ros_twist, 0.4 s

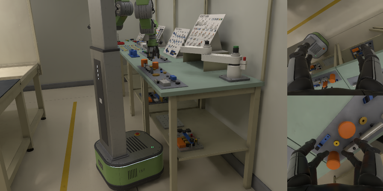R 341 172 863, 0 0 -100, -86 -51 0, 99, tips 18 -58 149, 18 57 148, -18 25 147, -18 -25 147. L 22 539 992, 0 0 -100, 68 73 0, 126, tips 18 74 147, 18 -74 147, -18 -74 147, -18 74 147. Base. Camera -659 -1601 1196, 43 85 -30, 88 -46 -4

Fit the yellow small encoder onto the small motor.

right_twist: {linear: {x: -0.001, y: 0.000, z: -0.011}, angular: {x: 0.00, y: 0.00, z: 0.00}}
right_gripper: {position: 0.112}
right_thumb: {thumb_x: 0.000, thumb_y: -0.014, thumb_z: -0.001}
right_index: {index_x: 0.000, index_y: 0.007, index_z: -0.001}
right_middle: {middle_x: 0.000, middle_y: 0.000, middle_z: 0.000}
right_ring: {ring_x: 0.000, ring_y: 0.000, ring_z: 0.000}
left_twist: {linear: {x: 0.000, y: 0.000, z: 0.000}, angular: {x: 0.00, y: 0.00, z: 0.00}}
left_gripper: {position: 0.126}
left_thumb: {thumb_x: 0.000, thumb_y: 0.000, thumb_z: 0.000}
left_index: {index_x: 0.000, index_y: 0.000, index_z: 0.000}
left_middle: {middle_x: 0.000, middle_y: 0.000, middle_z: 0.000}
left_ring: {ring_x: 0.000, ring_y: 0.000, ring_z: 0.000}
cmd_vel: {linear: {x: 0.000, y: 0.000}, angular: {z: 0.000}}
